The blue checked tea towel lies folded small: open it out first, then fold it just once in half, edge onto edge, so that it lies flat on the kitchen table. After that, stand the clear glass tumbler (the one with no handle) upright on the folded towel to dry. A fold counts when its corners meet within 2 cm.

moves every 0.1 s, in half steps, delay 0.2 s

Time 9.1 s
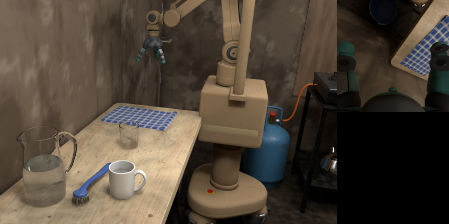C521 R480587686500600500478500402133t500420620i570540620m430540620e570480671

hold
R498502482499502501500t500504500i497498500m503498500
R496508452497508503500t500507500i494496500m506496500
R495514425497512503500t500510500i491495500m509495500
R493518407494514503500t500511499i491495499m509495499
R490518398493516504500t500504500i499499500m501499500
R491518394493518504500t500506501i492496501m508496501
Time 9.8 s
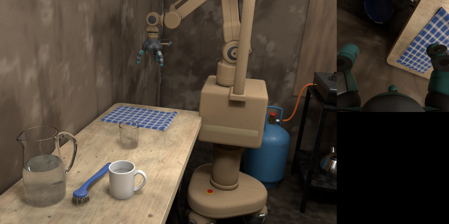C521 R479589672498600498471498404119t500430620i561535620m439535620e569480669

R491518394493518504500t500501500i499500500m501500500
R491520394493516504500t500503499i497499499m503499499
R490520395493516504500t500500499i500500499m500500499
R490520395492516503500t500510501i488493501m512493501
R491518394492516503500t500501500i500500499m501500500
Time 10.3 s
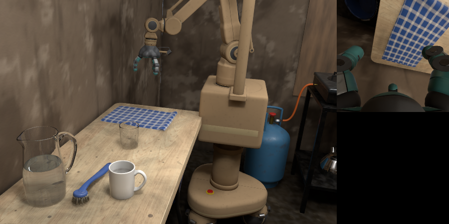C521 R476594647494600494458492410111t500434620i557533620m443533620e565481665

R491518394492516503500i501500500
R491520394492518503500i504502499
R488520394492518503500
R490518395492516503500
R491518394492516503500
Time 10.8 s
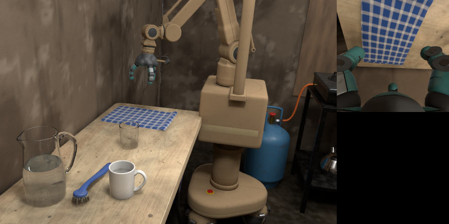C521 R474599620490599490445486418107t500436620i555532620m445532620e557484657

R491518394490516504500
R490520393492516503500
R490520395492516503500
R490520395492516503500
R490518395490516502500
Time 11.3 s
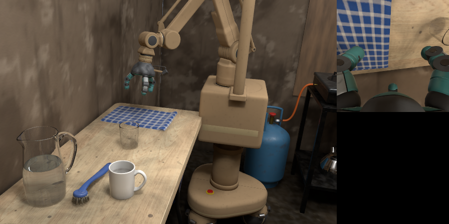C521 R471604592486598485434479428108t500436619i556532620m444532620e550489646

R490518393490516502500
R488518394490516502500
R490520395490516502500
R490518398490516502500
R491518400492514503500
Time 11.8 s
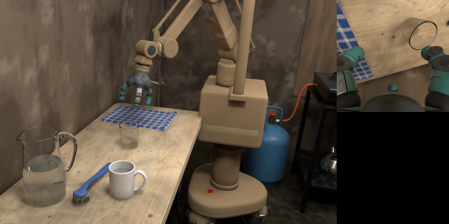C521 R469609565482596481424474440108t500436619i556532620m444532620e544498633

R493516415492512503500
R493512435493510502500
R495506462
R498500484497502500500
hold
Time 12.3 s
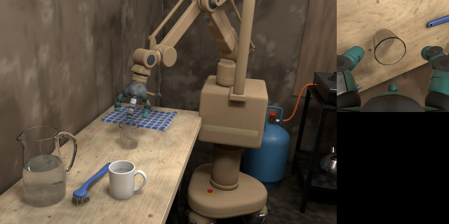C521 R467614543478595477418469451108t500436619i556532620m444532620e540507621

hold
R500504500
R499520499
R499538499
R497550497
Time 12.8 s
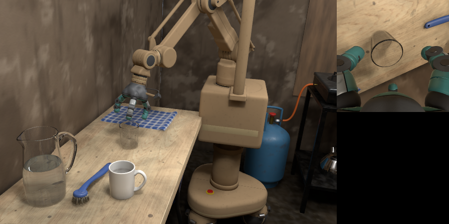C521 R467614542478595476418469452108t500436619i556532620m444532620e540508620

R497552497
R499552496
R499552496
R499544496
R499534499
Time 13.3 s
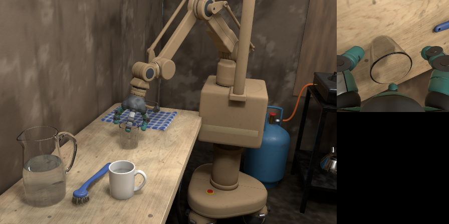C521 R466629541478595476418469452108t500436619i556532620m444532620e535517615

R500520500
hold
hold
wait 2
Rt500502500i499499500m501500500
Rt500505500i496498500m503498500
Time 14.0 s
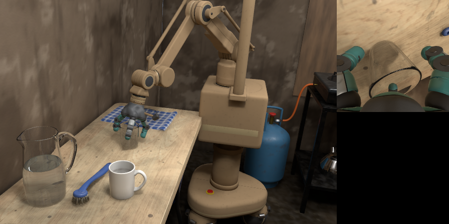C521 R466634541478595476418469452107t500436619i555532620m444532620e534520613

Rt500505500
Rt500505500i496498500m503498500
Rt500505500i496498500m504498500
Rt500505500i496498500m504498500
Rt500505500i496497500m504498500
Rt500505500i496497500m504498500
Rt500505500i496497500m504498500
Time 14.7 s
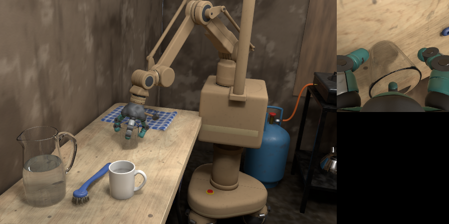C521 R466634541478595476418469452094t500444619i550529620m449529620e534520613

Rt500505500i496497500m504498500
Rt500505500i496497500m504498500
Rt500499500i496497500m504498500
Rt500499500i496498500m504498500
Ri496497500m504498500
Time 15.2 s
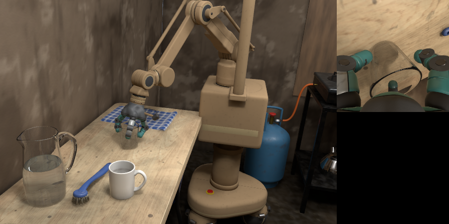C521 R466634541478595476418469452082t500450620i545526620m454527620e534520613

Ri496497500m504497500
Ri496497500m500500499
Ri496497500
Ri496497500m499500500
Rt500502500i498499500m503499500
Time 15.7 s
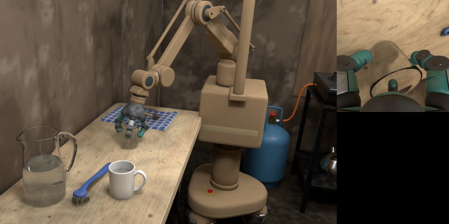C521 R466634541478595476418469452075t500450619i538522620m457525620e534520613

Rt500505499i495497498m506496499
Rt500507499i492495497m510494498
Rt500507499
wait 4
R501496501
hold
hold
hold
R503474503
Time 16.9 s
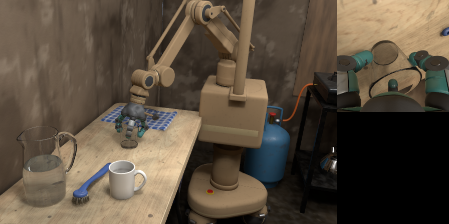C521 R466634541478595476418469452073t500451619i537521619m458524619e534520613

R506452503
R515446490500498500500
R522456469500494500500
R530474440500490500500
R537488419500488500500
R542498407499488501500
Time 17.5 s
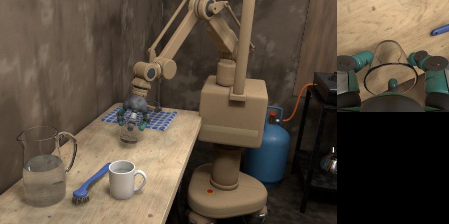C521 R468625538479595476419469450071t500451619i536521619m459523619e537515615

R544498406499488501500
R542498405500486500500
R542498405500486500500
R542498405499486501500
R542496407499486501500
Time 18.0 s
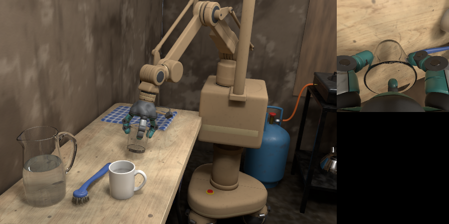C521 R478624515481595474425469441071t500451619i536521619m459523619e542522605

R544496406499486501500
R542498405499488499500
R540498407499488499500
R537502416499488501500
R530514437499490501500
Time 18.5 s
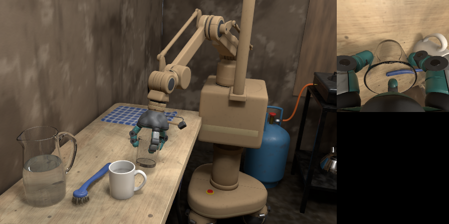C521 R489624490484595472433469433071t500451619i536521619m459523619e546536594

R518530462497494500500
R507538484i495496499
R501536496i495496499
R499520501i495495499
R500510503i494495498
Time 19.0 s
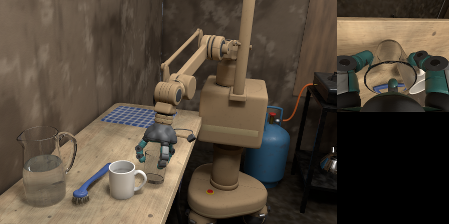C521 R496629475486595471438469428071t500451619i536521619m459523619e548554587

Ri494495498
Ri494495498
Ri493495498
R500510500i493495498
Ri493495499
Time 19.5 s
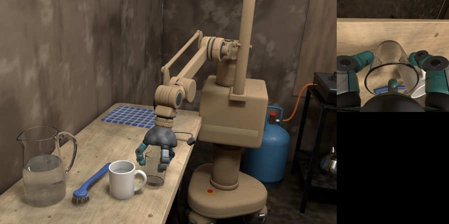C521 R496631475486594470438468428071t500452619i537521619m459523619e548555587

R499512501i494495499
R499512501i494495499
R500512500i493494498m508496499
R500512500i493494498m508496499
R501514501i493495498m508497499
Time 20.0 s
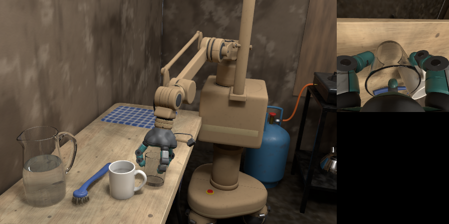C521 R496632475486594470438468428071t500453619i538522619m459523619e548556587

R500514503
R500512503i493495498m508497498
R499512501t500502500i493495499m509497499
Ri493495499m509497499
R501508501i492495499m508498499
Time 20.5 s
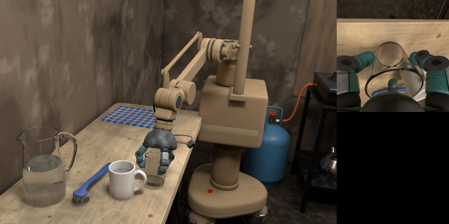C521 R496634475486594470438468429071t500454619i538522619m459523619e548557587

Ri490494498m508498499
Ri490494497m508498499
R500498500i491494497m508498499
Rm508499499
Rm508499499
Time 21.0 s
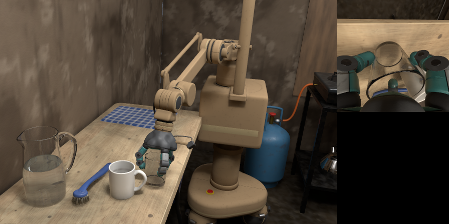C521 R496634475486595470438468428071t500454619i538522620m459523619e548558587

Rm508499498
R500498500m508499498
Rm508499498
Rm508499499
Ri490494497m508499499
Rt500502499i491495497m507498499
Rt500501500i496497499m504500500
Rt500501500i501500500m501500500
Rt500499500m499500500
Ri501500500
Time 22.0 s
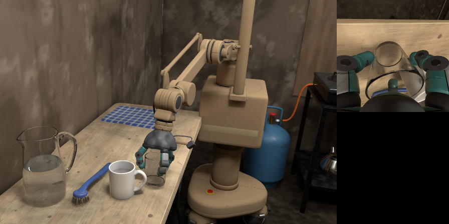C521 R496634475486595470438469428072t500453619i538522620m459524619e548558587

Rt500499500m499500500
Rt500498500i501501500m499501500
Rt500495500i505503500m495503500
Rt500491500i511506499m491505500
Rt500489501i515509499m487507500
